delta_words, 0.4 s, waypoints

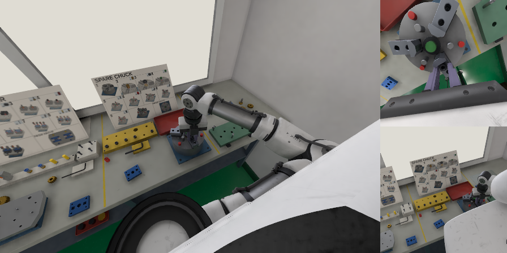R 11 474 348, 0 100 0, 99 0 12, 21. Base. Head -26 49. Camera 1449, 0 75 66, 100 0 0

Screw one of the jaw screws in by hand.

R right 2 up 1 away 1 ccw 26 B500500500
